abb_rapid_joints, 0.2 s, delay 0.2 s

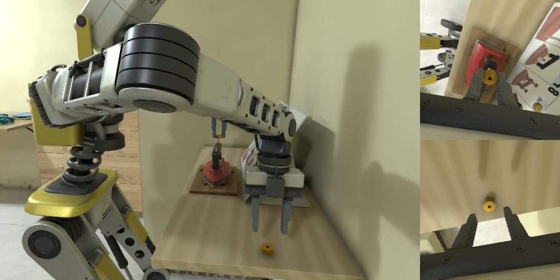R joints 106 42 -121 98 -83 75 -34, 461 -233 62, -1 -11 -99, 100 -8 0, 48. L joints 116 58 -110 124 -77 85 159, 358 216 152, 0 0 -100, 99 11 0, 24. Torso joints 378. Base. Camera 340 -710 363, -2 97 -24, 100 2 2
T_ROB_R: MoveAbsJ [106.3,41.9,-120.7,97.7,-83.4,74.5,-33.6], vmax, fine, tool0;
T_ROB_R: g_MoveTo 47.8;
T_ROB_L: MoveAbsJ [116.1,57.6,-109.8,123.7,-77.2,84.7,159.2], vmax, fine, tool0;
T_ROB_L: g_MoveTo 23.7;
Set_torso [378.3];
Set_base [0.0,0.0,0.0];

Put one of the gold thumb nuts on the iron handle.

T_ROB_L: MoveAbsJ [114.6,57.8,-110.6,124.3,-79.0,83.3,159.7], vmax, fine, tool0;
T_ROB_L: g_MoveTo 0.4;
